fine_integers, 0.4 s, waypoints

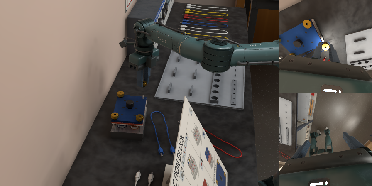R 382 -165 327, 0 0 -100, 0 -100 0, 110. L 336 657 132, 0 0 -100, 46 -89 0, 24. Base. Camera -882 1143 889, 79 -31 -52, -35 -94 2
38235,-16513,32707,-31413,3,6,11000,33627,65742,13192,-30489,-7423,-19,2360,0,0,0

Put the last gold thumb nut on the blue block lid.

38215,-16515,32692,-31414,1,0,11000,32347,67034,13502,-30118,-8859,-25,1840,7,33,-9
